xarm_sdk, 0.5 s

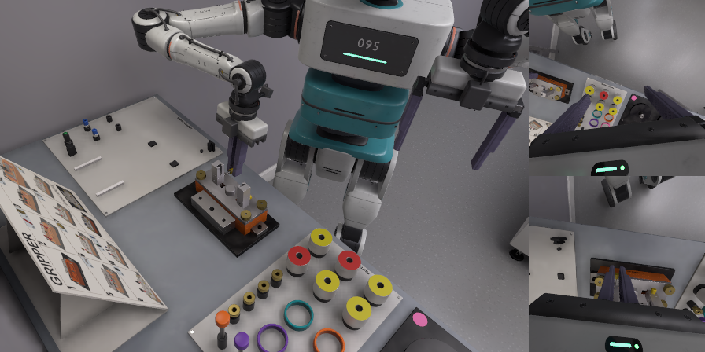R 338 -243 921, 10 -6 -99, 50 87 0, 11. L 407 167 1174, 0 0 -100, 0 100 0, 128. Base. Camera 1012 -13 1613, -69 -15 -71, -29 95 8
right.set_servo_cartesian([337.6, -242.8, 921.3, -179.8, 6.6, 150.2])
right.set_gripper_position(70)
left.set_servo_cartesian([407.2, 167.2, 1174.4, -180.0, 0.0, 180.0])
left.set_gripper_position(850)
base.move(0.0, 0.0, 0.0)

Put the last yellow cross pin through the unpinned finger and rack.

right.set_servo_cartesian([343.8, -246.6, 922.7, -180.0, 2.2, 150.6])
right.set_gripper_position(0)
base.move(-0.2, 0.0, 0.0)
